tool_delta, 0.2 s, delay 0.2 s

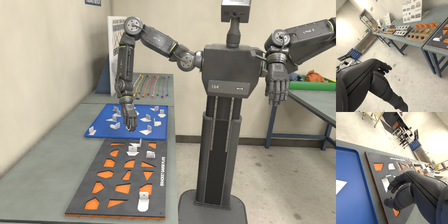R -161 501 1099, -11 99 -6, 51 1 -86, 20, tips 12 23 104, 20 56 105, 5 56 105, -9 34 56, -18 33 50. L 357 247 830, 0 100 0, 18 0 98, 81, tips 13 10 103, 18 -89 104, 3 -90 105, -11 -90 102, -24 -88 86. Base. Camera 571, 1 35 94, 100 -4 0

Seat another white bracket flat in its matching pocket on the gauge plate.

R497381499497511459499m500500499r500500500l500500500 L500500500 B500500500
